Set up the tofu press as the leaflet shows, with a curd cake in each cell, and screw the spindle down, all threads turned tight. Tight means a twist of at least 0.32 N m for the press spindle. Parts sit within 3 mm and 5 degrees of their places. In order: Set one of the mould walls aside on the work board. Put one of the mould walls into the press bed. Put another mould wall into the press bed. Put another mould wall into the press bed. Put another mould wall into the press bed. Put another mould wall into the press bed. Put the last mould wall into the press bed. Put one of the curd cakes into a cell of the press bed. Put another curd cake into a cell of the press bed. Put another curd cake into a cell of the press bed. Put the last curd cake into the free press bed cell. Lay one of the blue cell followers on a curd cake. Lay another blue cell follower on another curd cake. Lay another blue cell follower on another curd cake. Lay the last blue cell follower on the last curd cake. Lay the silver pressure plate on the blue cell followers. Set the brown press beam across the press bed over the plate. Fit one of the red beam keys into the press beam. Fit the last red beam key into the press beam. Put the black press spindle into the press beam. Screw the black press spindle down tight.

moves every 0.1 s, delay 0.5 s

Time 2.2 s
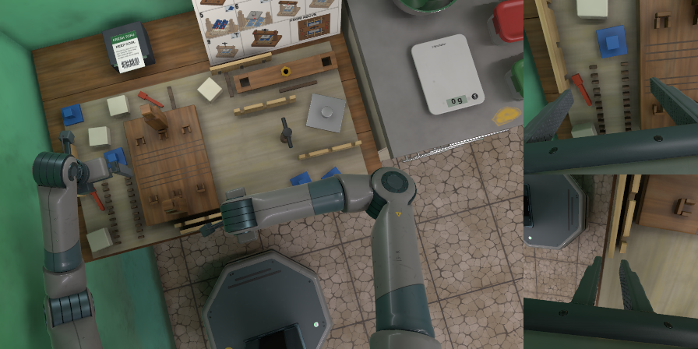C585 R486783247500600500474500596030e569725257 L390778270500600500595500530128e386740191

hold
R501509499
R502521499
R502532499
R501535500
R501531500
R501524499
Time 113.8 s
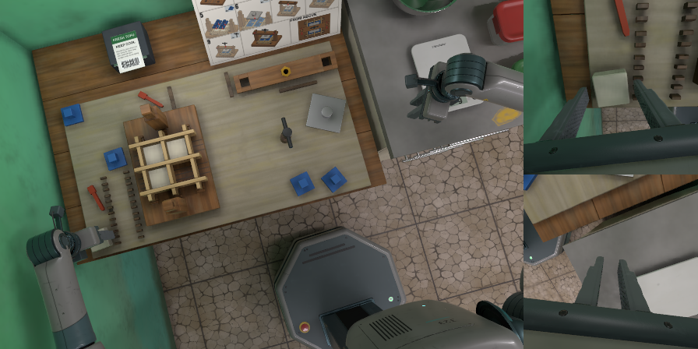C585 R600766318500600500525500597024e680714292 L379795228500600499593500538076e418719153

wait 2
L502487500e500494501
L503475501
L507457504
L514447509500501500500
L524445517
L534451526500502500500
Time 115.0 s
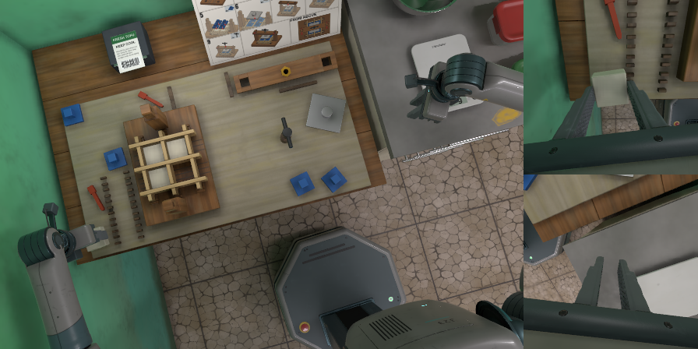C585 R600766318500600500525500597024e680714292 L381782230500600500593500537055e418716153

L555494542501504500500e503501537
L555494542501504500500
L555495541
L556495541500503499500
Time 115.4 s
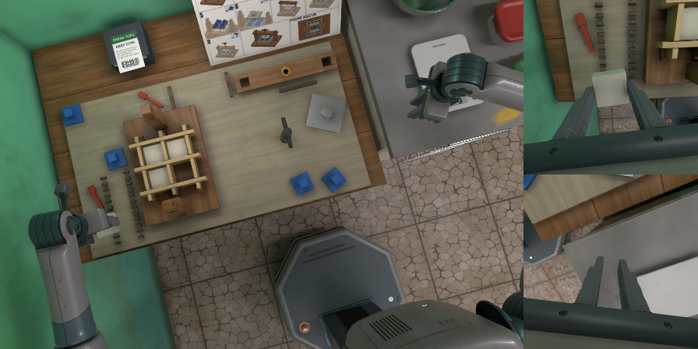C585 R600766318500600500525500597024e680714292 L395771241500600500594500534055e418714159

L555495541500503499500
L555495542500504500500
L551502539501504500500
L545509533
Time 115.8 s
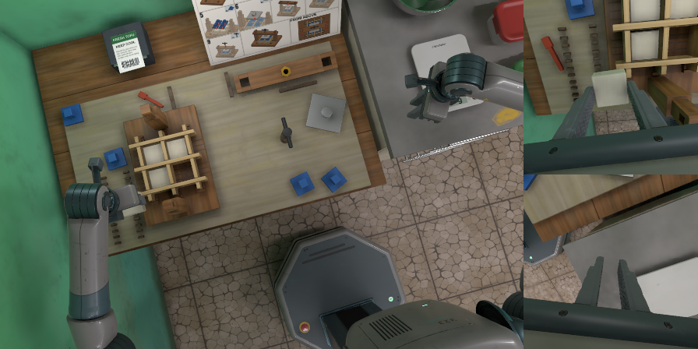C585 R600766318500600500525500597024e680714292 L413769256500600500595500531055e419715170

L531516522e509507525
L517518512
L507514504
hold
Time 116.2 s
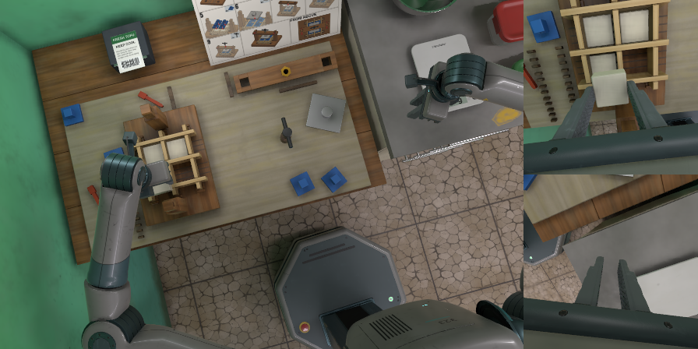C585 R600766318500600500525500597024e680714292 L431768270500600500596500527055e422716184

L501502499500501500500
hold
hold
hold
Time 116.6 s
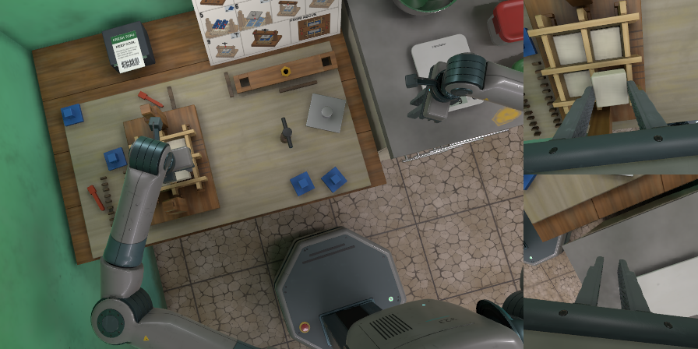C585 R600766318500600500525501597024e680714292 L441773277500600500597500525055e425719194

L501499499
L501501499
L502503499
L501505499
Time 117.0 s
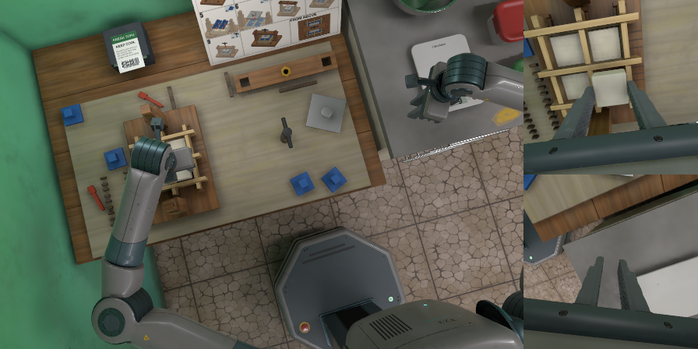C585 R600766318500600500525500597024e680714292 L441775277500600500597500525055e425719194

L501505499
L501505499
L501505499
L501505499
L501505499
L501505499
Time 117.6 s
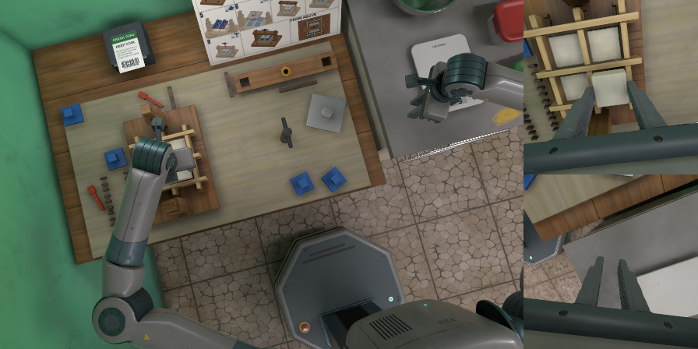C585 R600766318500600500525500597024e680714292 L441776277500600500597500524055e425720194

L501505499
L501505499
L501505499
L501505499
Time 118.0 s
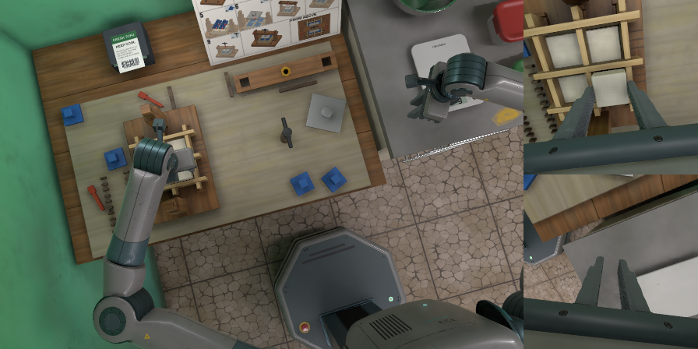C585 R600766318500600500525500597024e680714292 L441778277500600500597500524055e425721194

L501504499
hold
hold
hold
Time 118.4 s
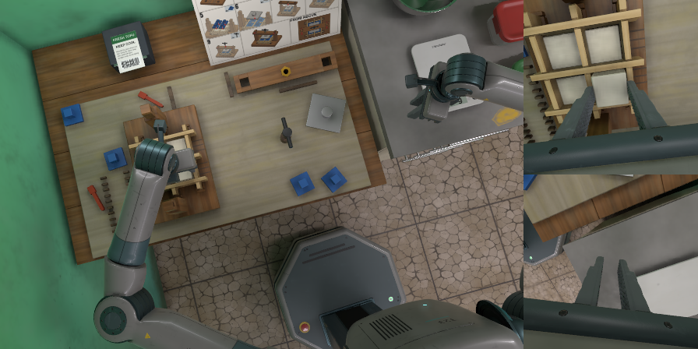C585 R600766318500600500525500597024e680714292 L441780277500600500597500524055e425722194

L501499499500500500514
L501499499500500500512
hold
hold
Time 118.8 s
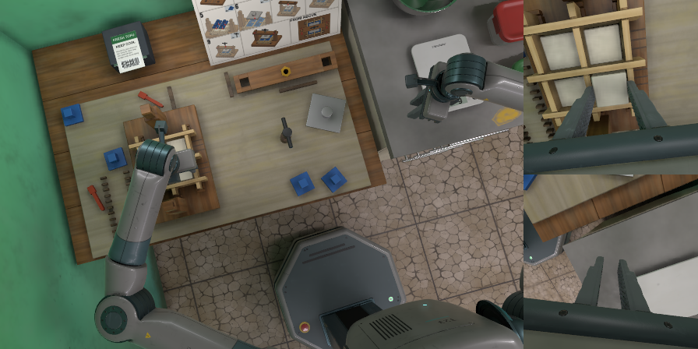C585 R600766318500600500525500597024e680714292 L441782277500600500597500524055e425723194

hold
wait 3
L501497499
L504488499
L511479498500499500497
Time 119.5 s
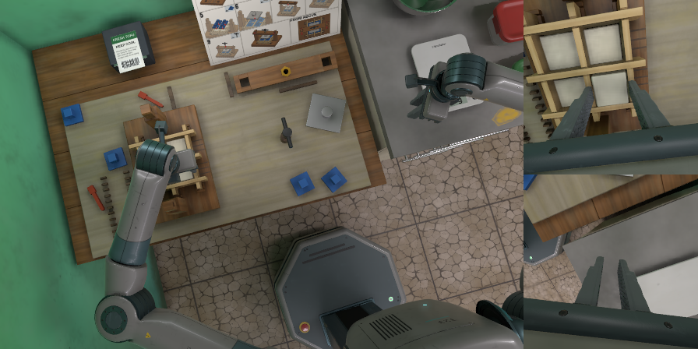C585 R600766318500600500525500597024e680714292 L441782277500600500597500524067e425723194

L530479497500498500507
L549487496500496500507
L563497495500496500500
L569503494500495500497e510505522
L571506493500495500500
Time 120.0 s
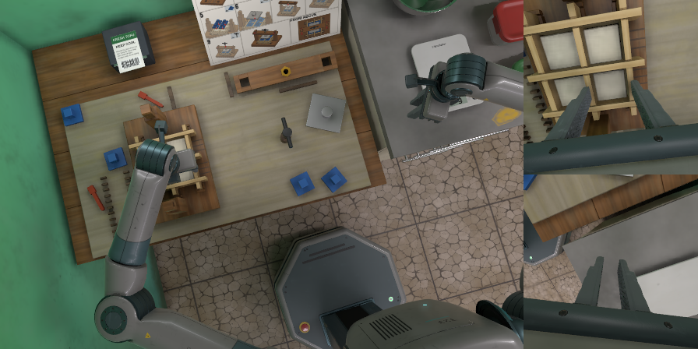C585 R600766318500600500525500597024e680714292 L442781277500600500597500525067e425722194

L572508493499495500497
L572508493499495499500
L572508493499495499500
L571507493500495499500
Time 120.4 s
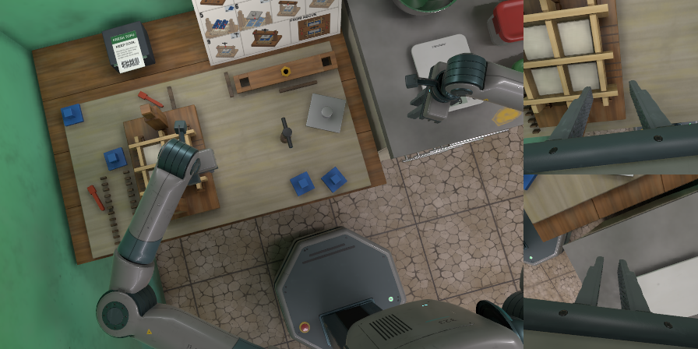C585 R600766318500600500525500597024e680714292 L457777276500600501596500528058e426722197

L571507493500496499495
L571507493500496499500e529510540
L571508493500496499497
L569507494500495500500
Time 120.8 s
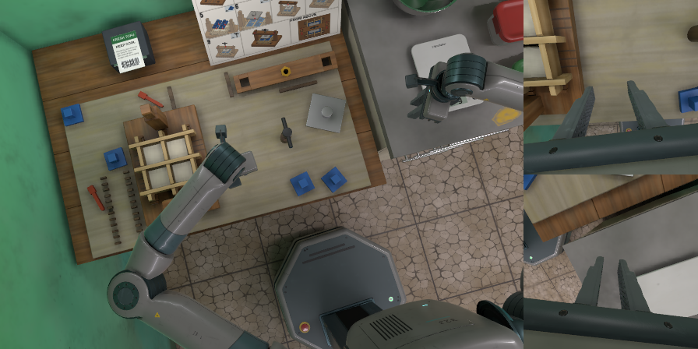C585 R600766318500600500525500597024e680714292 L481780274499600500594501534055e431724205

L564507494500495500500e534497540
L552505495e528494532
L537503496500498499500e522494523
L521501497500499499500e512499512
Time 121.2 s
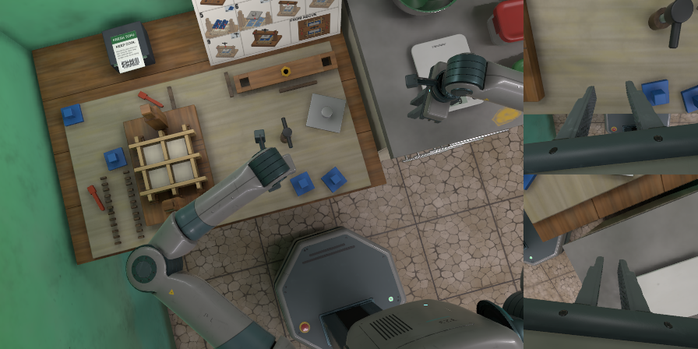C585 R600766318500600500525500597024e680714292 L504782272500600500592500539047e439728217

L509501498500499499503
hold
L500499499500500499496
hold
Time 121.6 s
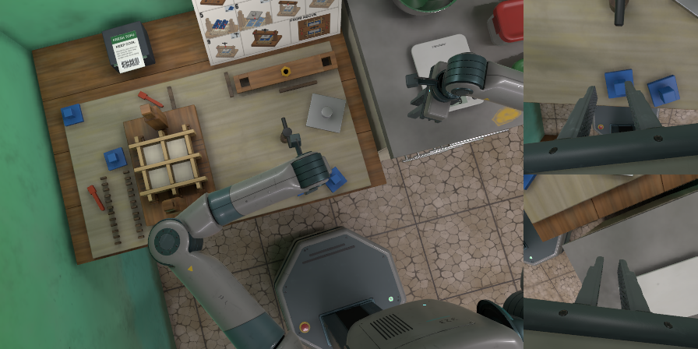C585 R600766318499600500525501597024e680714292 L525785271499600500590501544047e450728231

hold
hold
hold
hold
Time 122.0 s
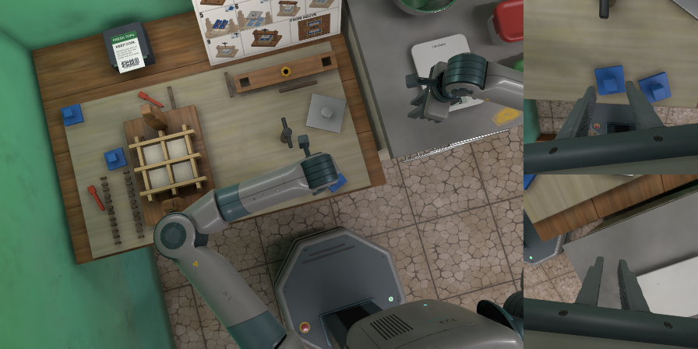C585 R600766318499600500525501597024e680714292 L528785270500600500590500545048e453728234

hold
L499500498
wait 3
L499507498
L499516498
L499524498
L500526499
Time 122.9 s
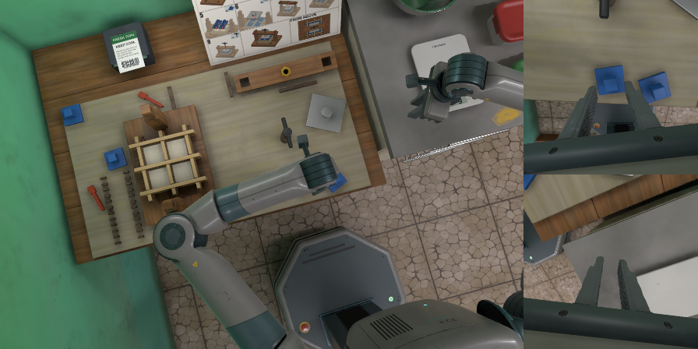C585 R600766318499600500525501597024e680714292 L528785270500600500590500544046e453728233

L500523499
L500518499
L500510499501500501500
hold
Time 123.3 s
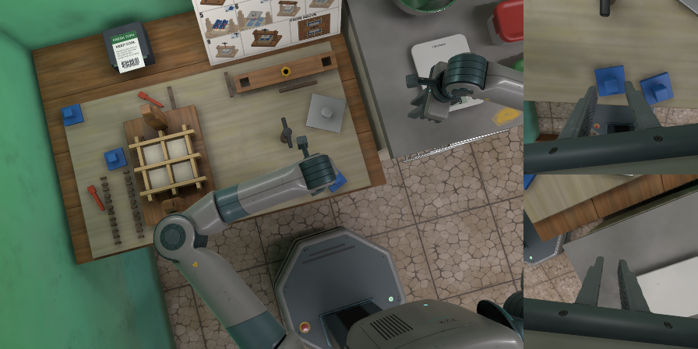C585 R600766318499600500525501597024e680714292 L528788270500600500590500544046e452730233

hold
L500499499500500500460
L499499499500500500460
L499499499500500500460
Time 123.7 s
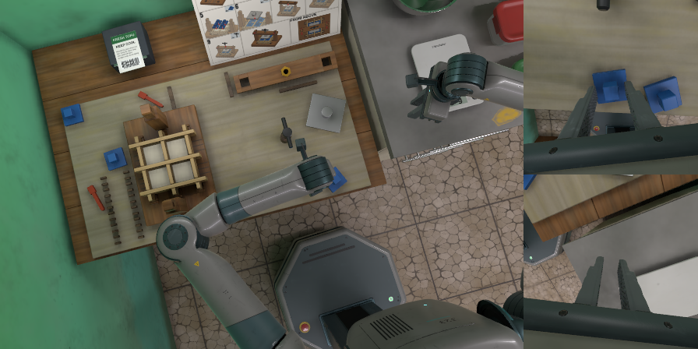C585 R600766318499600500525501597024e680714292 L528796270500600500590500544046e453734232

L499499499500500500490
L500499499500500500490
L500499499500500500490
hold
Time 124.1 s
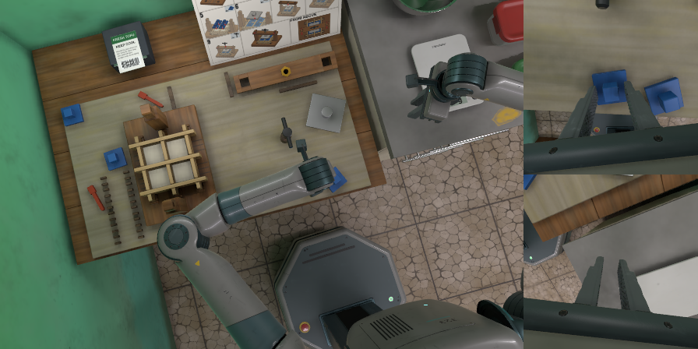C585 R600766318499600500525501597024e680714292 L528797270499600500590500544029e453735232

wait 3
L499488499
L496475499
L487459500500501500500
L475452501500502500500
L459457502500503500500
L446467503500504500500
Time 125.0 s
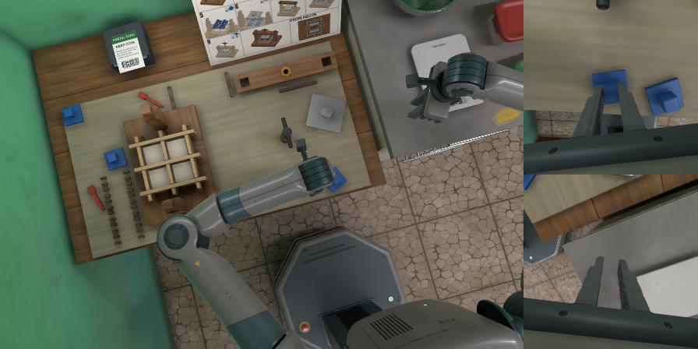C585 R600766318499600500525501597024e680714292 L528797270499600500590501544023e453735232

L436480504500504500500
L432488505500504500500e467488460
L431493505500504500500e470490460
L431494505500505500500e473490461
